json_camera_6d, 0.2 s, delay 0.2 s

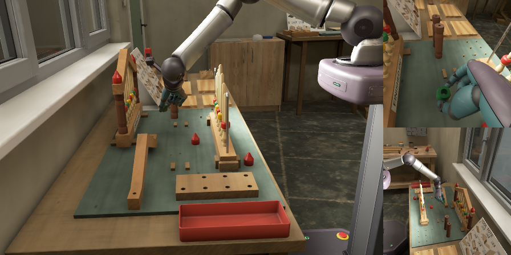R -102 -77 1275, -41 74 53, 48 -32 82, 12, tips 15 27 124, 16 64 126, 7 45 62, -10 42 56, -22 42 51. Base. Camera 510, -3 -94 -35
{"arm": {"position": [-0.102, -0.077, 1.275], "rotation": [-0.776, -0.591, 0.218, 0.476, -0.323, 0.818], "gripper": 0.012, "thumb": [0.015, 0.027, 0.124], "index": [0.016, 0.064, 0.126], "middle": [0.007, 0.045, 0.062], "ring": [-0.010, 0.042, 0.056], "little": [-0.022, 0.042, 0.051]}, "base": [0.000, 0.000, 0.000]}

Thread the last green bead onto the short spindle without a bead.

{"arm": {"position": [-0.052, -0.140, 1.191], "rotation": [-0.819, -0.555, 0.146, 0.382, -0.336, 0.861], "gripper": 0.000, "thumb": [0.016, 0.040, 0.120], "index": [0.017, 0.051, 0.121], "middle": [0.007, 0.045, 0.062], "ring": [-0.010, 0.042, 0.057], "little": [-0.022, 0.042, 0.051]}, "base": [0.000, 0.000, 0.000]}
